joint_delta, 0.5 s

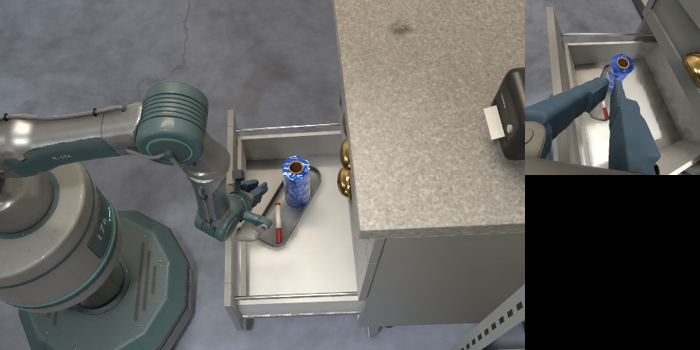R joints 3 70 115 118 49 -6, 522 140 489, 34 65 -68, 89 -46 1, 8. Torso joints 6. Camera 618 -501 1721, -6 48 -87, 100 -2 -8

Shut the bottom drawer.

R598524630509517364503
